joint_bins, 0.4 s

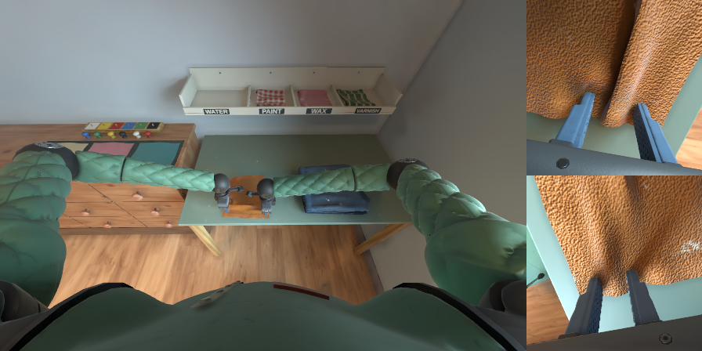R joints 59 30 -103 106 54 -72 -5, 560 -14 775, 0 0 -100, 100 1 0, 27. L joints 69 44 -115 109 58 -60 -12, 586 193 776, 0 0 -100, -100 -1 0, 44. Torso joints 869. Base. Head 0 52. Camera 139 2 1620, 61 0 -79, 0 -100 0

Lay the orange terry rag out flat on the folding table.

127 128 128 130 127 127 130 80 127 130 128 131 123 128 131 125 128 128 128 128 128 128
